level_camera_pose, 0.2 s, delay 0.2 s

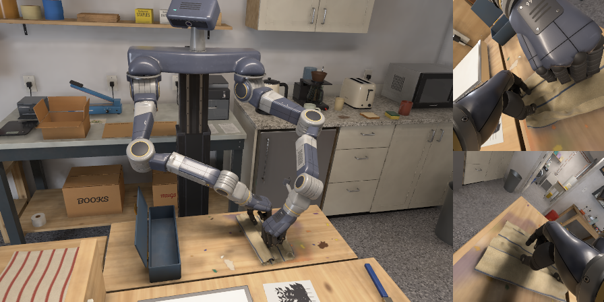R 160 738 944, 15 99 4, 95 -16 27, 12, tips 15 28 124, 15 66 126, 7 43 74, -10 40 66, -21 39 60. L 197 739 831, 15 99 4, 95 -15 27, 13, tips 15 -27 124, 15 -66 125, 6 -44 74, -10 -40 66, -21 -39 59. Base. Camera 777, 2 44 90, 100 -5 0
R540684486515599504595484527012t500500500i500500500m500500500r500500500l500500500 L549685458515599504595485527013t500500500i500500500m500500500r500500500l500500500 B500500500

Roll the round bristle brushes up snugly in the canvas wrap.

R542687491503600501596497527000t501512497i501487497m500500499r500500499l501500499 L552687461500600500596500527007t500498500i499502500m500500501r500500501l500500501
